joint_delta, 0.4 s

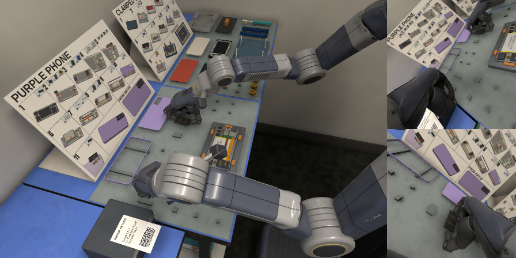R joints 17 38 -55 74 8 -67 38, 595 -82 4, 1 -1 -100, 100 1 1, 33, tips 15 14 109, 15 80 110, 6 43 74, -10 40 66, -21 39 59. L joints 13 27 3 91 26 -91 -42, 531 231 71, 0 0 -100, -84 54 0, 0, tips 18 -40 106, 19 -51 107, 7 -44 64, -10 -43 57, -22 -41 52. Torso joints 580. Base. Camera 346 537 636, 23 -67 -71, -95 -30 -3

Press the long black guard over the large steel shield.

R496505504496507498499496t501503499i501496499m500500499r500500499l500500500 Lt500496498i501503498m500500500r500500500l501501501 B500500500
